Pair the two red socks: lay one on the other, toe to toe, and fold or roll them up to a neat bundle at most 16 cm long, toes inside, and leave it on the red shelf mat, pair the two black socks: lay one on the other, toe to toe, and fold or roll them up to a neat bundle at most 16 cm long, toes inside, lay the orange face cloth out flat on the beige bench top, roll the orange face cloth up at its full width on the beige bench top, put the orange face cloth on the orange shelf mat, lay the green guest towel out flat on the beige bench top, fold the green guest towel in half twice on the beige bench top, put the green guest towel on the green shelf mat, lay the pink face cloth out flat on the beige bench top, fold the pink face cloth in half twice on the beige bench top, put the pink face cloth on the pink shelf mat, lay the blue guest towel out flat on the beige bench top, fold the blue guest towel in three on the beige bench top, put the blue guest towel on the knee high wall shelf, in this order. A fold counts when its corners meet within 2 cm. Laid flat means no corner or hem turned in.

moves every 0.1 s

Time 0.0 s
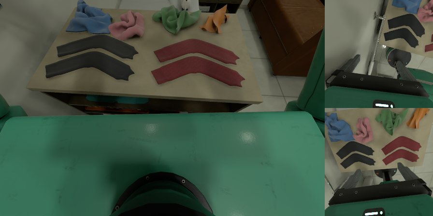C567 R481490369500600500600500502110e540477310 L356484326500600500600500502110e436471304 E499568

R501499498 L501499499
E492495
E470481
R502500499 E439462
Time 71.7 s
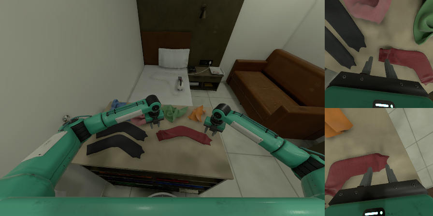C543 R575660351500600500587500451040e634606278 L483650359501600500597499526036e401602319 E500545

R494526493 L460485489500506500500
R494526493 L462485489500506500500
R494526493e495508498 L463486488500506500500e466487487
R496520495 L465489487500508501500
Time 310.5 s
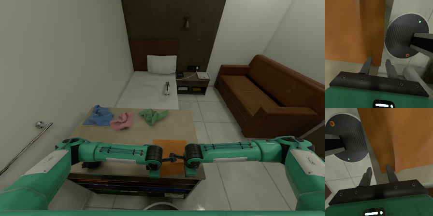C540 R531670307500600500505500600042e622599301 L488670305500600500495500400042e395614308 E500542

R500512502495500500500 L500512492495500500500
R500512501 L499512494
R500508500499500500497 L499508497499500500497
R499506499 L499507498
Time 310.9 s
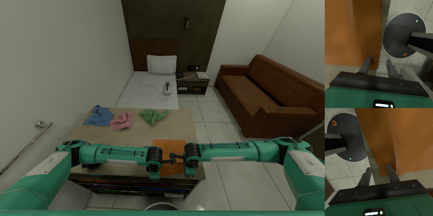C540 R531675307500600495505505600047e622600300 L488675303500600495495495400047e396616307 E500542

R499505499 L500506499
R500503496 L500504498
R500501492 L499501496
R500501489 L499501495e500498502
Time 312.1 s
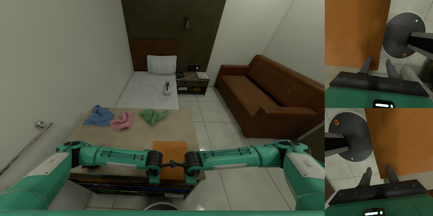C540 R531676298500600496505504600044e622603298 L488676299500600496495496400044e396616306 E500542

R500501495
hold
hold
R500502499506500500503 L499502498506500500503
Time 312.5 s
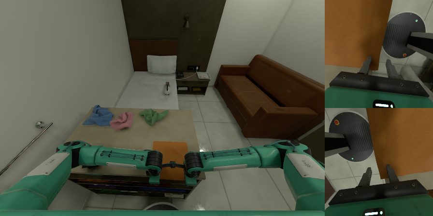C540 R531676298500600496505504600044e622603298 L488676299500600496495496400044e396616306 E500542

R500503499513500499496 L499504499513500500496
R500503499516500499500 L499504500516500500500
R500503501516500499496 L500504500516500499500
R500503501516500499500 L500504501516500499500
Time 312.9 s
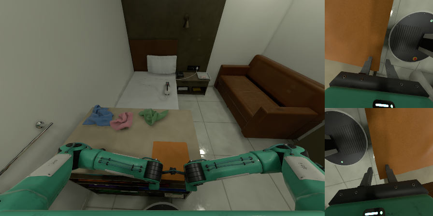C540 R531677298501599517504483598038e621606296 L488678300500599517495517402040e396618305 E500542

R500503501515500499491 L500503501515500499489
R500502502512500500500 L500502502511500500500
R500501502507500500491 L499501503507500500491
R500500504505500500500 L499501504505500500500
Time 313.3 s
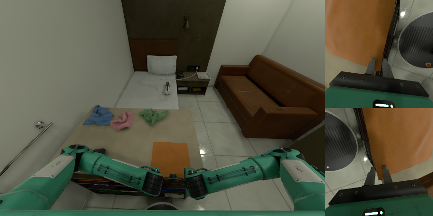C540 R531678299501594534504466594021e620610295 L488678301501594534495534406021e398620305 E500542

R500501504503500500495 L499501504503500500497
R501500503496500500500 L499501503495500500500
R501500502488500500494 L499501502488500500497
R501500503484500500500e503485509 L499500503484500501500
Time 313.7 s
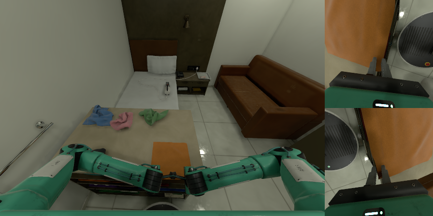C540 R531677301501596529504471596015e621608296 L488677303501596529495529404015e397619305 E500542

R500500502483501501500e503485509 L499500502483500501500
R500499501485501501500 L500500501485500500500
R500499500486500501500 L500499500486500500497
R500499500487500501500 L500499500487500501500
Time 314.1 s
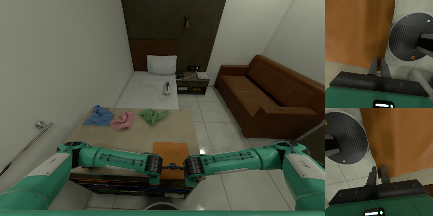C540 R531677301500600507504493600014e622603298 L488677303500600507495507400012e396616307 E500542

R500498500487500501497 L500499500487500501500
R500498500488500500496 L500499499487500500500
R500499500488500500497 L500499500488500500500
R500499500489500500500 L499499500489500500500
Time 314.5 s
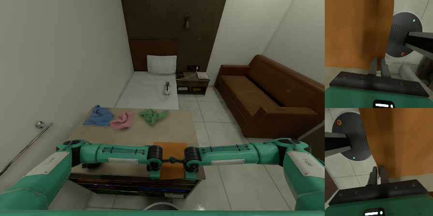C540 R531676301500600491504509599010e621601300 L488676303499599490495490401012e396615307 E500542

R500499501490500501497 L499499501490500501497
R500499501490500501500 L500499501491500501500
R500499502491500500500 L500500501491500500497
R500499502491500500500 L500499501490500500497
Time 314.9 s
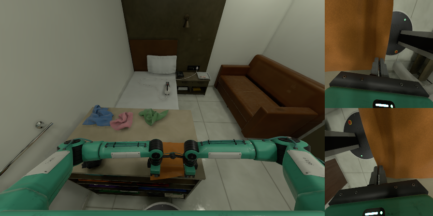C540 R531676302499596474504526596004e620600301 L488676304498597474495474404004e397615308 E500542

R500499501491500500500 L499499502491500501500
L500499501495500500506e503497504
hold
R499500499500500500500
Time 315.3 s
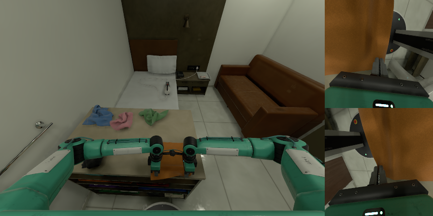C540 R531676302499594466504534594004e620600302 L488676304498594466495466406002e398614309 E500542

hold
hold
R500500499
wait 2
L499493498502500500508
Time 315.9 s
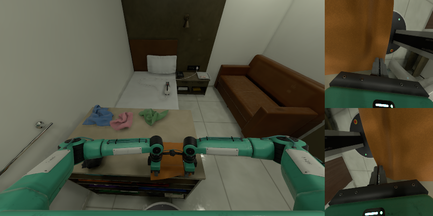C540 R531676302499594466504534594004e620600302 L488676304498594466495466406002e398614309 E500542

L499488496504500500522
L499490493509500500500
L499496491512500500514
L499499490513500499500
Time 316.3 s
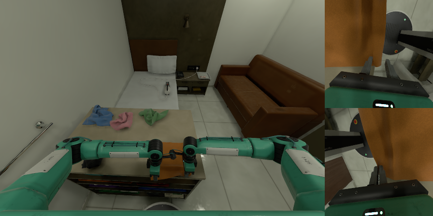C540 R531676302499594466504534594004e620600302 L488672301498598480495479402038e396613309 E500542

L500500490514500499514
L500499490514500500500
L500499491514500500500
L500501494515500499500
